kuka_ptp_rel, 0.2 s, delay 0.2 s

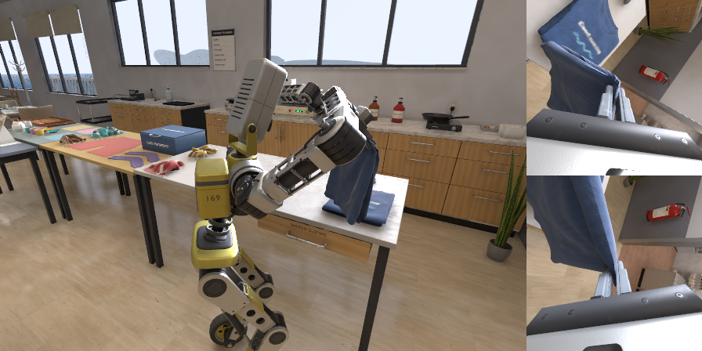R joints 141 33 -98 105 -86 84 -19, 460 -105 1216, 71 0 -71, 71 0 71, 8. L joints 147 32 -105 105 -82 80 161, 459 101 1217, 71 1 -71, 71 0 71, 8. Torso joints 350. Base. Camera -55 -895 1448, 17 91 -37, 98 -19 1

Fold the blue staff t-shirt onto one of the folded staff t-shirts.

R: GRIP(6.6)
L: GRIP(7.5)
SET_base({forward 0.0, left 0.0, turn_left -6.96})
